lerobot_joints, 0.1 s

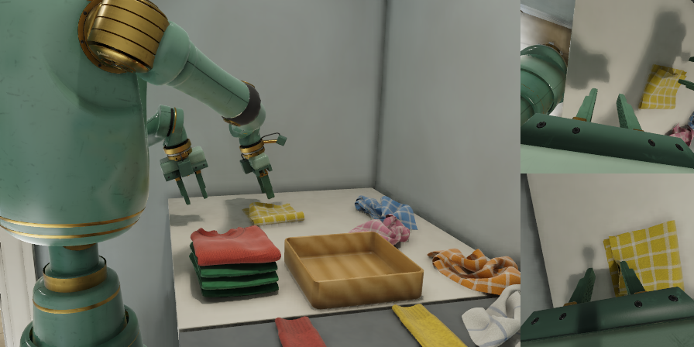R joints 70 -12 -90 44 73 -84 -70, 557 56 852, 32 -9 -94, -36 -93 -4, 46. L joints 17 16 -53 125 56 -135 -6, 331 68 873, 31 -3 -95, 87 -38 30, 36. Torso joints 379. Base. Camera -242 -977 1222, 58 78 -24, 80 -60 1
{"right_j1.pos": 69.6, "right_j2.pos": -12.1, "right_j3.pos": -90.3, "right_j4.pos": 43.6, "right_j5.pos": 73.3, "right_j6.pos": -84.2, "right_j7.pos": -70.1, "right_grip.pos": 42, "left_j1.pos": 16.7, "left_j2.pos": 16.1, "left_j3.pos": -52.8, "left_j4.pos": 124.8, "left_j5.pos": 56.1, "left_j6.pos": -135.4, "left_j7.pos": -5.7, "left_grip.pos": 32, "t1.pos": 378.7, "forward.pos": 0.0, "left.pos": 0.0, "turn_left.pos": 0.0}

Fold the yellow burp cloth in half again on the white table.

{"right_j1.pos": 69.0, "right_j2.pos": -10.4, "right_j3.pos": -90.3, "right_j4.pos": 46.6, "right_j5.pos": 73.8, "right_j6.pos": -85.7, "right_j7.pos": -68.6, "right_grip.pos": 33, "left_j1.pos": 16.7, "left_j2.pos": 16.1, "left_j3.pos": -52.8, "left_j4.pos": 124.8, "left_j5.pos": 56.1, "left_j6.pos": -135.5, "left_j7.pos": -5.6, "left_grip.pos": 32, "t1.pos": 378.7, "forward.pos": 0.0, "left.pos": 0.0, "turn_left.pos": 0.0}
